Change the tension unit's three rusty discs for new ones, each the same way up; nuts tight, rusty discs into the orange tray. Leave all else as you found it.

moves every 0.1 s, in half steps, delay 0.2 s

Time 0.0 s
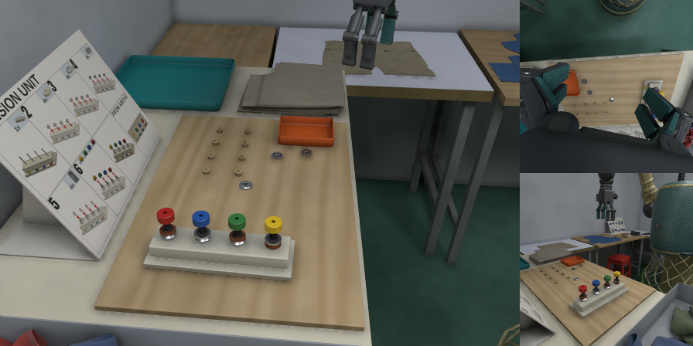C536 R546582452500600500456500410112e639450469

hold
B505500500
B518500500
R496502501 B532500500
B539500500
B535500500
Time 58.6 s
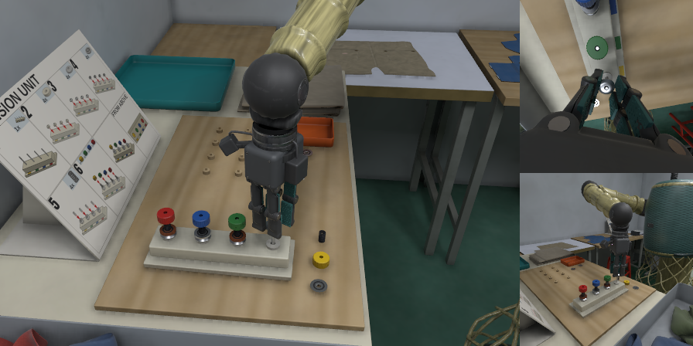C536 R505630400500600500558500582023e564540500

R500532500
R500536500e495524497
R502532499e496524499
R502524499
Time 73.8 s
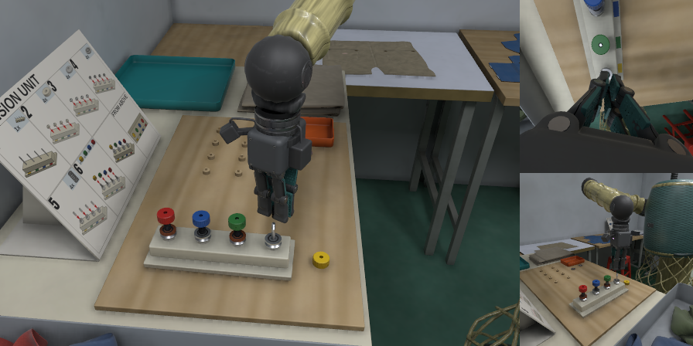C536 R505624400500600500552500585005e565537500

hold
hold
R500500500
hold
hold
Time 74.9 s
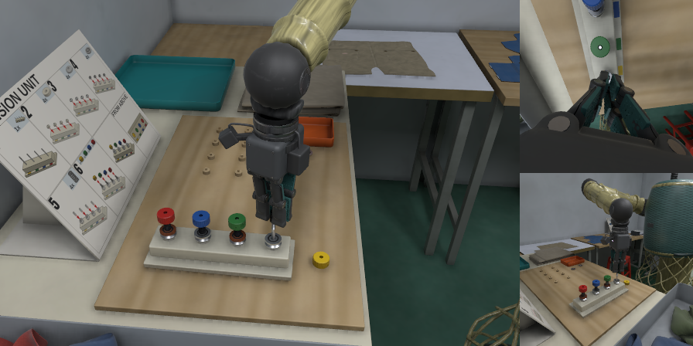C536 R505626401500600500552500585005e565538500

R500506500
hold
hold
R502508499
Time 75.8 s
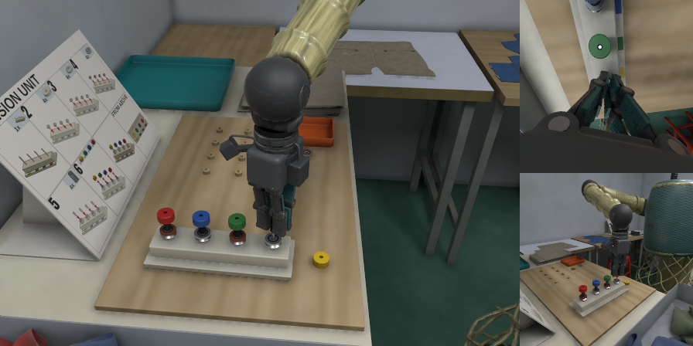C536 R505632400500600500552500585005e564540499

R500506500
R501502497500500500518
hold
hold
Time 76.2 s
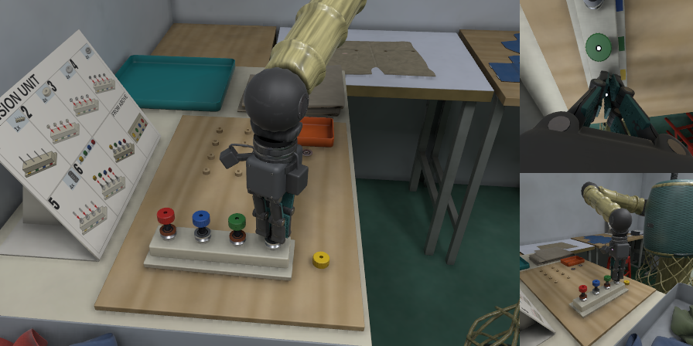C536 R505635400500600500552500585005e564543499

hold
hold
hold
R500484500
R500466500
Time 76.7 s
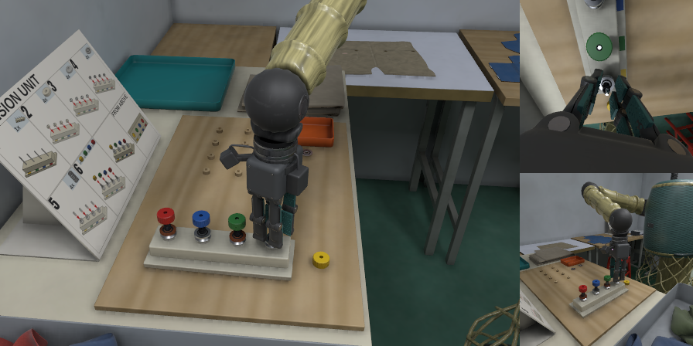C536 R505635400500600500552500585024e564543499

R500452500
R503450501500496500518e506478506
R513454500500482500500e508482512
R533464498500462500500e509486516
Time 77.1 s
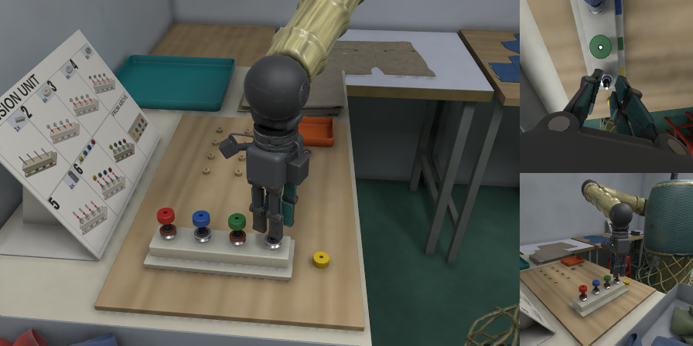C536 R505629400500600500552500585024e565538499

R563488494500444500500e509496522
R586516493502432499500e509508528
R574548495501426497500e502526520
R551570496499426498500e497540511
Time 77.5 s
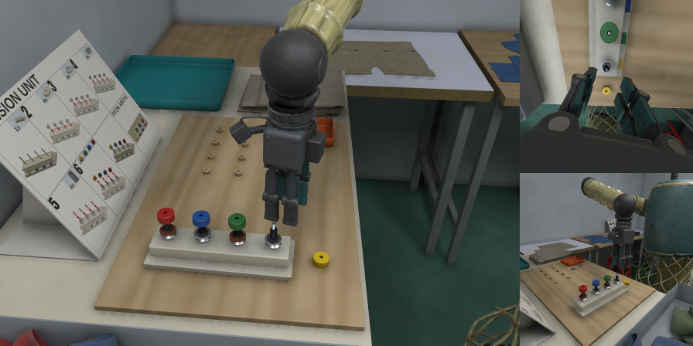C536 R512622400499600500528500596042e567536503

R528574497499438498500e493548504
R518562498500452500500e494540500
R510542499500472500500e496526499
R504528499500488500500e495522497
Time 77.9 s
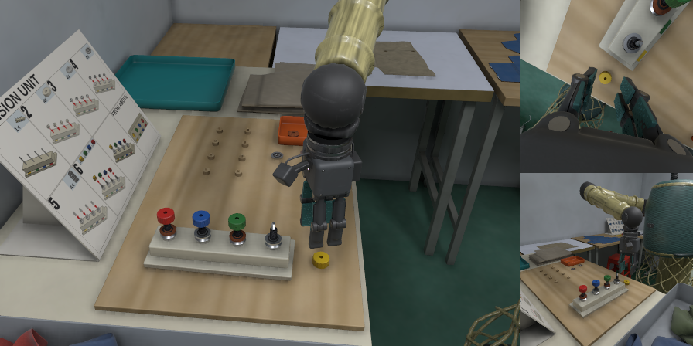C536 R524635399500600500477500597042e567543506

Re497510499
R500504500
hold
hold
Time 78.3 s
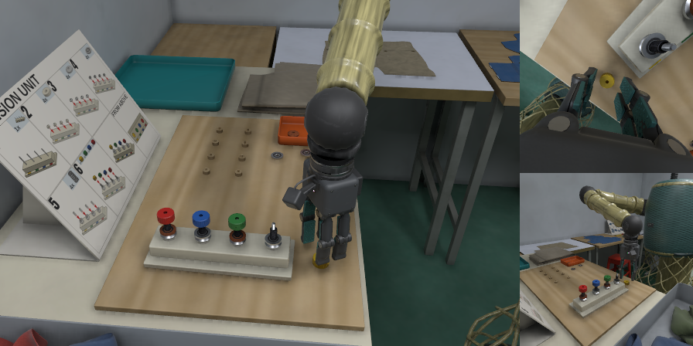C536 R525641399500600500464500593042e566547506

R500510500
R500524500
R500530500
R500530500
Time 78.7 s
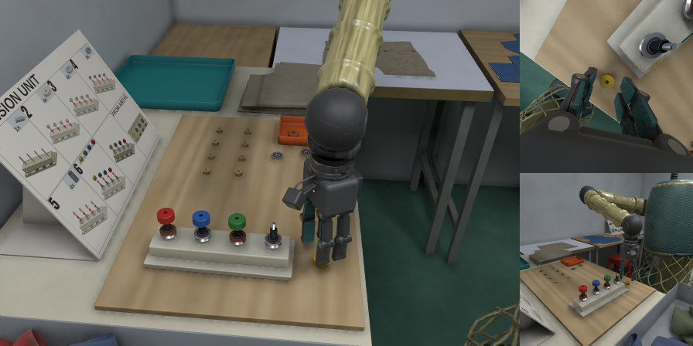C536 R525642399500600500464500593042e566548506

R500526500e497520499
R500518500
hold
R497500499
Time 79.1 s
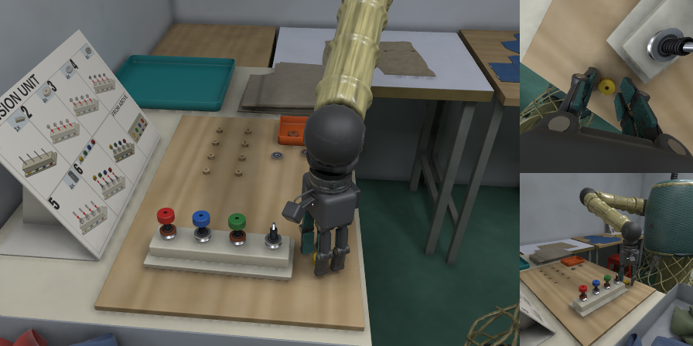C536 R525648399500600500464500593042e565551505

R499500498500500500476
hold
hold
hold
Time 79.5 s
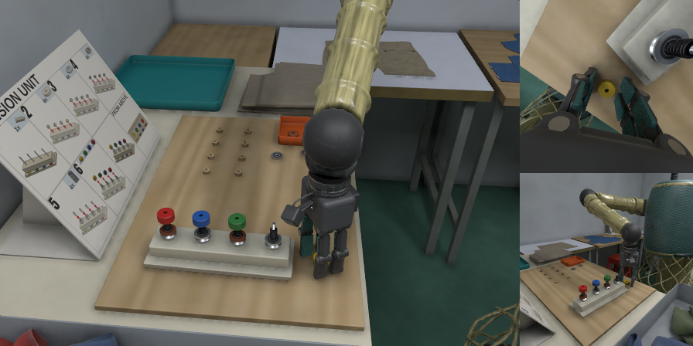C536 R525649399500600500464500593039e565552505

hold
hold
R500490500
R499480498
R499470498
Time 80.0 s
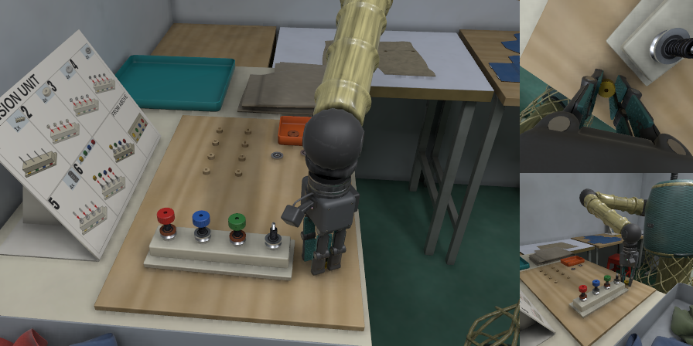C536 R525649399500600500464500593023e565552505

R499464498e503482503
R500454500e504482505
R496444501e506472506
R486430502e508462504
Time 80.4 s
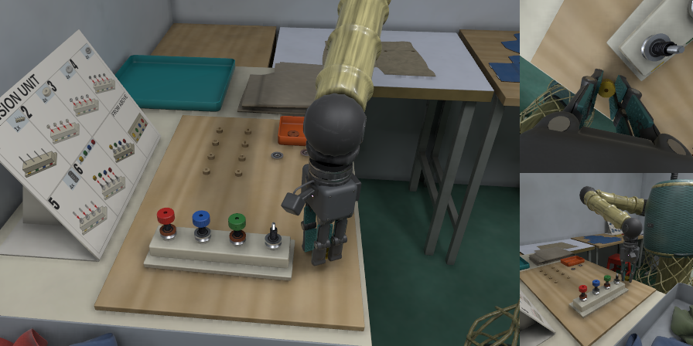C536 R525642398500600500464500593023e565548505

R473418502e506462498
R458426506e506466498
R446446507e501478491
R439474507e496496487
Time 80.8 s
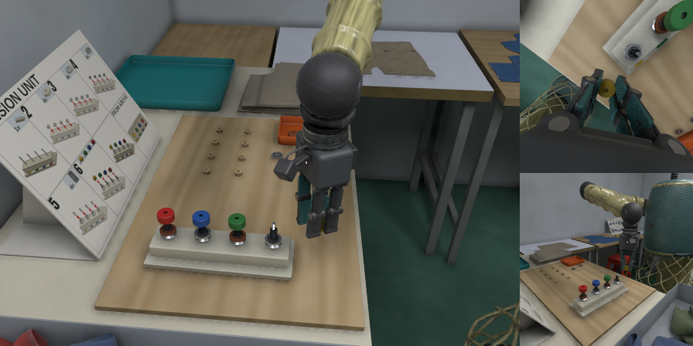C536 R521627399500600500464500593023e567541506

R439494505e489510480
R451510504
R465516501
R481518500
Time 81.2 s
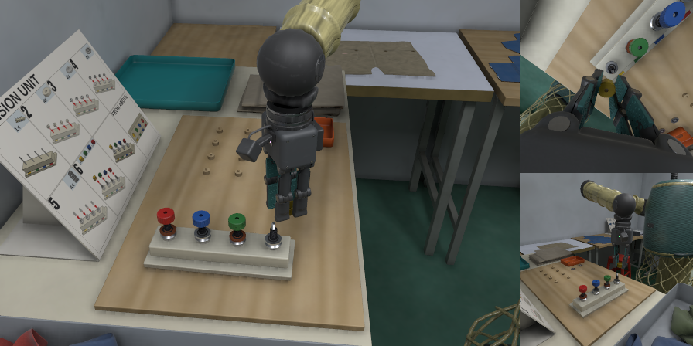C536 R508622401501600500464500593023e566539504

R492514501
R500510500
R502508499
hold
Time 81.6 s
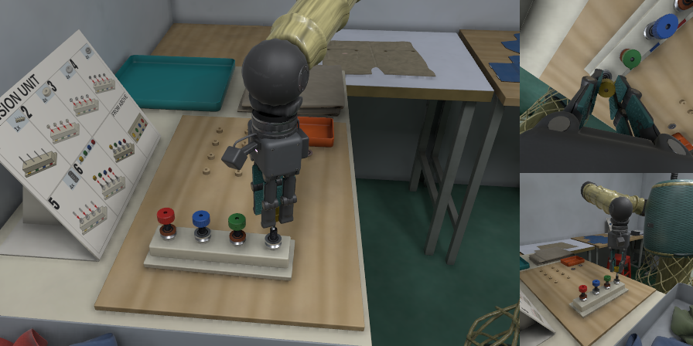C536 R504625401500600500464500593023e565542501

hold
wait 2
R499502498
R499506496
R499508496
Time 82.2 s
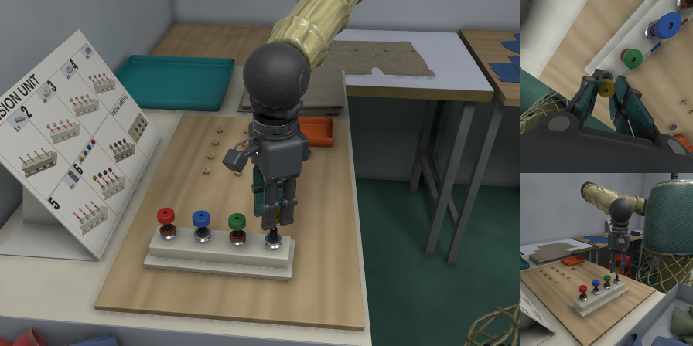C536 R504626401500600500464500593023e565542501

R499510498
R500510500e498512501
R500512500
R500500500
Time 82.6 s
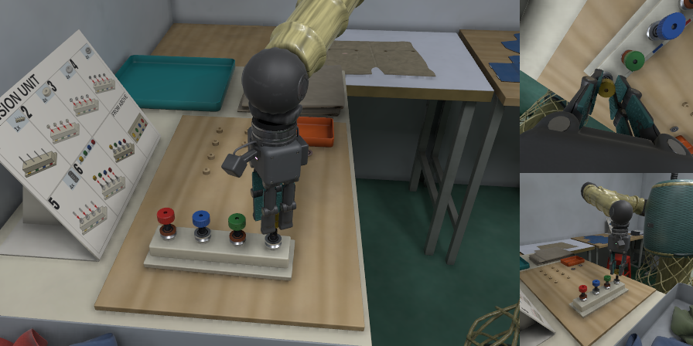C536 R504628400500600500464500593023e564543501

R499496498
hold
hold
hold
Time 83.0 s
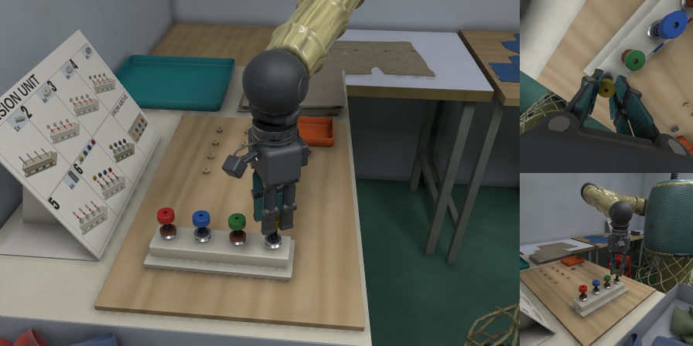C536 R504628400500600500464500593023e564543501

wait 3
R501502502
R501506502
R500508500
R499510498
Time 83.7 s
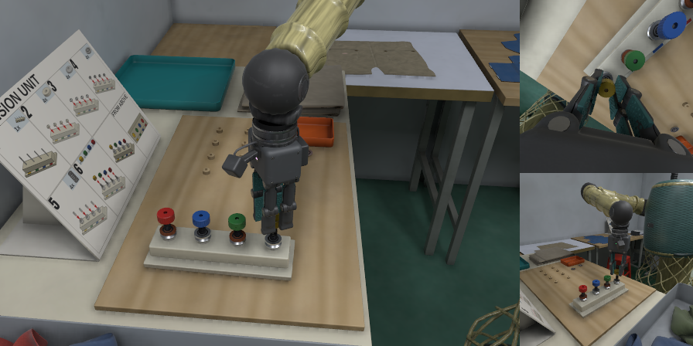C536 R504628400500600500464500593023e564543501

R499510498
hold
R500500500
hold
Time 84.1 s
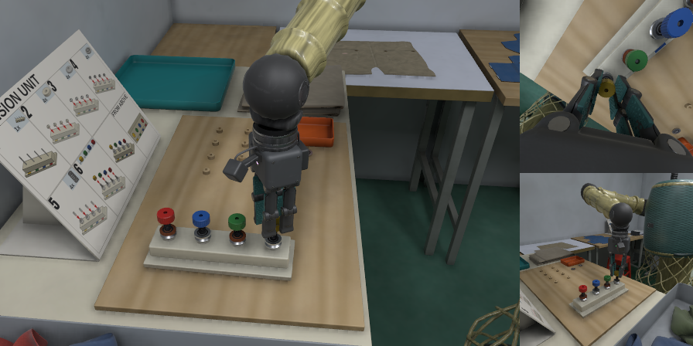C536 R505630400500600500464500593023e564544501

hold
hold
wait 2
R497500499500542500500
R497500499500584500500e500486494
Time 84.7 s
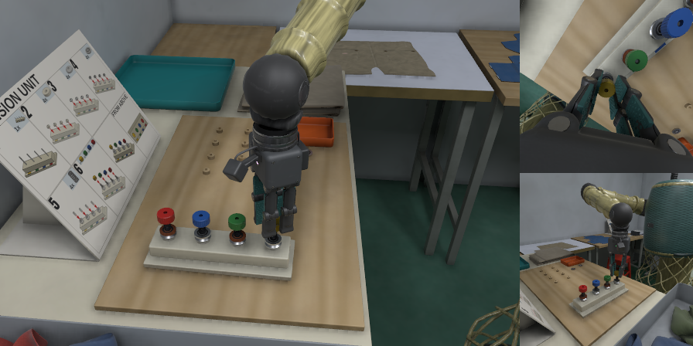C536 R505630400500600500464500593023e564544501

R497500499500600500500
R497500499500602500500e499484492
R497500499500602500500
R497502499500602500500e502480493
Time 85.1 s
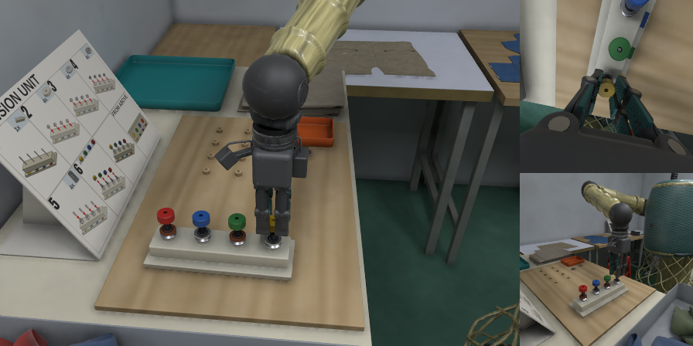C536 R504630400500600500522500598023e564541500

R498502501501604502500e501480491
R498502501501606502500
R498502501500606500500e503472489
R497502499500608500500e503474489
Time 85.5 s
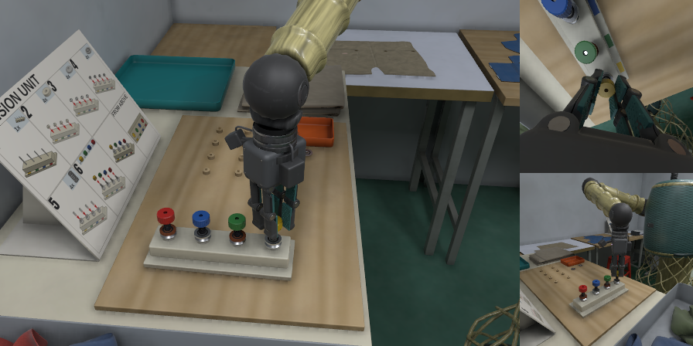C536 R505630400500600500583500556023e565537498

R497502499500608500500e502476487
R497502499500608500500e501474483
R497502499500606500500e503470482
R497502499500608500500e502470480
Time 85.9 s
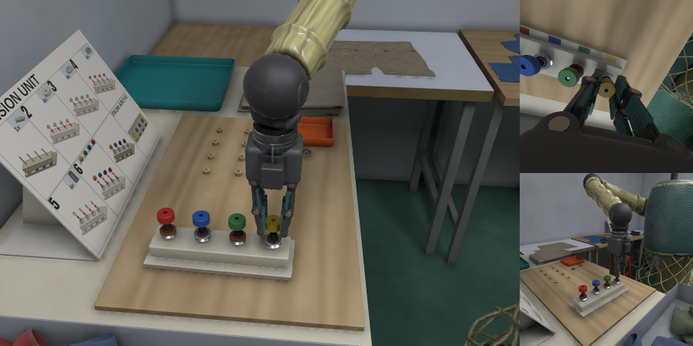C536 R505630400500600500598500480023e565531496

R498502501500608500500
R498500501500608500500e505464475
R498500501502608499500e505466475
R498500501500608500500
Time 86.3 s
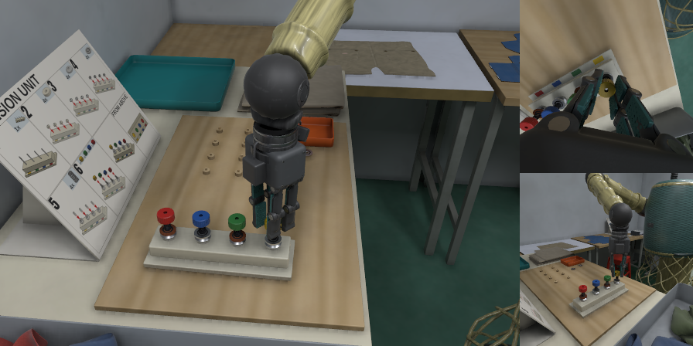C536 R505630400500600499554500416023e566524492

R498500501500608500500e506460467
R498500501502610499500e508462466
R498500501502610499500
R498500501502612499500e510454455
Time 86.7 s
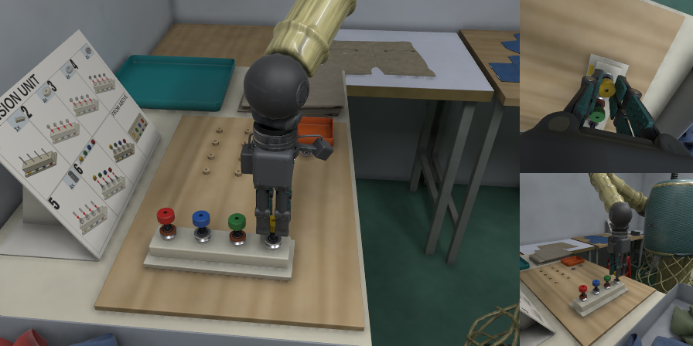C536 R505630400500600499477499403023e567516486

R498500501502614499500
R498500501502612499500e512454448
R498500501502608499500e512458448
R498500501503576501500
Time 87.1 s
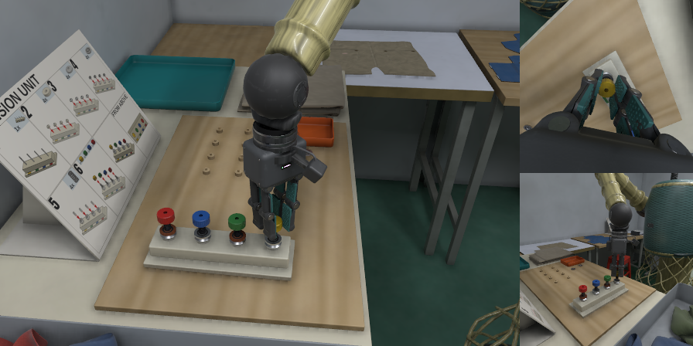C536 R505630400500600499412500452023e570507477

R498500501503532501500
hold
hold
R500500500500500500500
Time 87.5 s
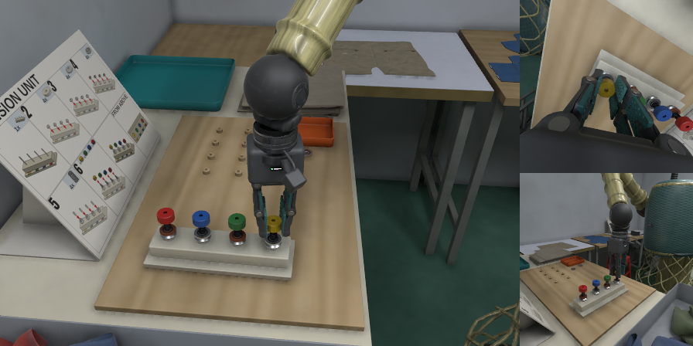C536 R505630400500600500400500494023e572500470

hold
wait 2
R500500500500486500515
R498502501500466500513
R497502499500432500500e490528533
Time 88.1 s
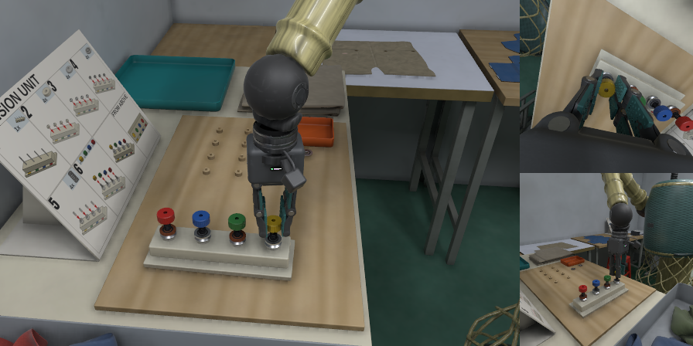C536 R505630400500600500400500493023e572500469

R499500498500404500500e487542549
R502500499500392500500
R503500501500390500500e488544546
R502500499500388500500e488548546
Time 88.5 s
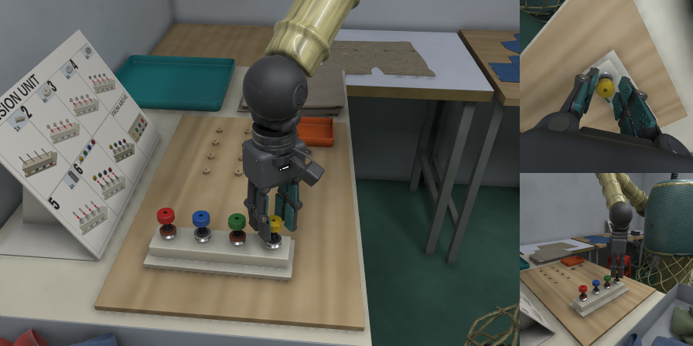C536 R504630400500600500419500441036e570506476

R500500500500390500500
R500502500500390500500e492542534
R500500500500392500500e492544532
R499500498500394500500e494538527
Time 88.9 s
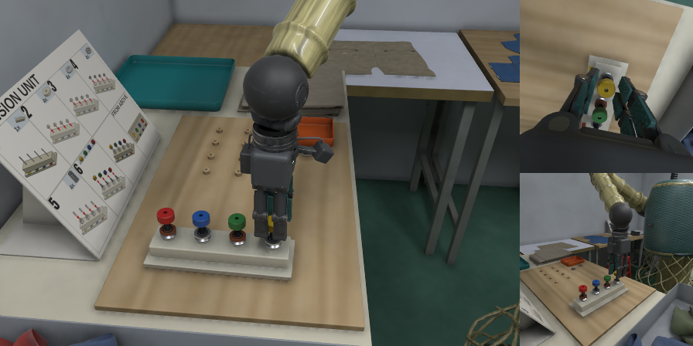C536 R504630400500600500490500401036e567515485

R499500498500394500500e495536525
R502500499500394500500e495536523
R502500499500394500500e496534520
R500500500500394500500e495534516
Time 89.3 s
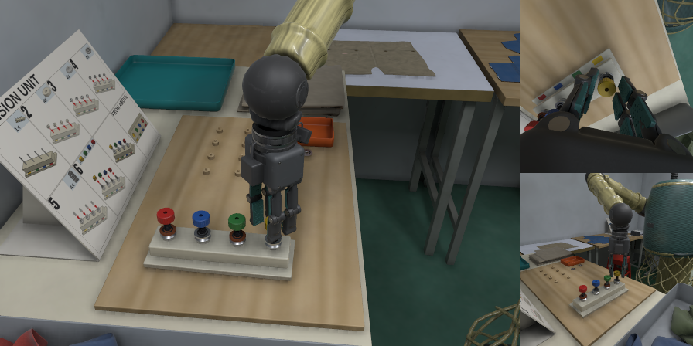C536 R504630400500600500564500423036e566524491

R500502500500394500500
R500500500500394500500e496530514
R500500500500392500500
R500500500500394500500e498528513
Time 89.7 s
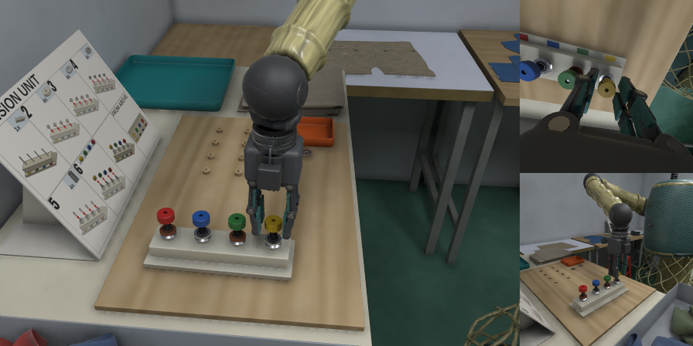C536 R504630400500600500600500492036e565530495

R500500500500394500500
R502500499500392500500e500524513
R500500500500394500500e501526515
R502502499500394500500e500526513
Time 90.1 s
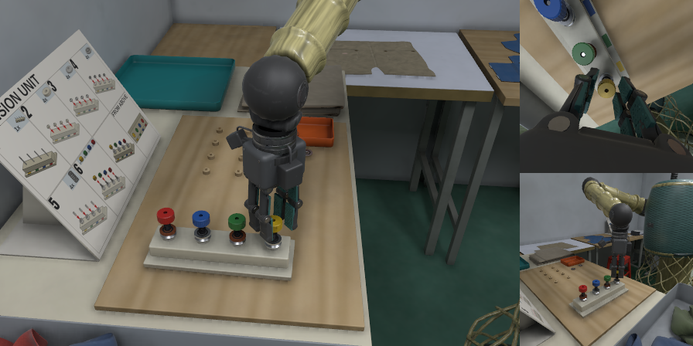C536 R504630400500600500575500566036e565536498

R500500500500396500500
R499502498500398500500e497522505
R499500498500398500500
R500500500500406500482e500518506
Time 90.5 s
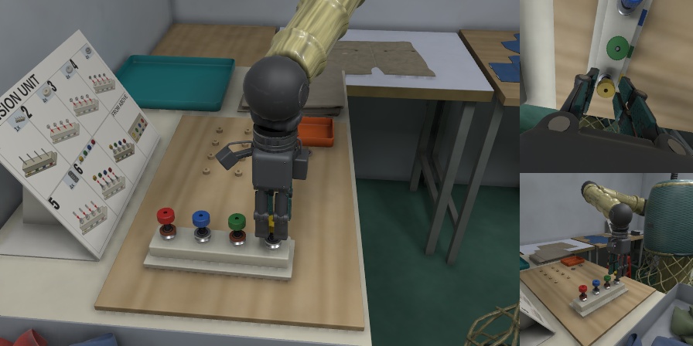C536 R504631400500600500506500600036e564541500

R500498500500450500500
R502500499500506500500
R500498500500554500500e502488499
R500498500500586500500e501486497
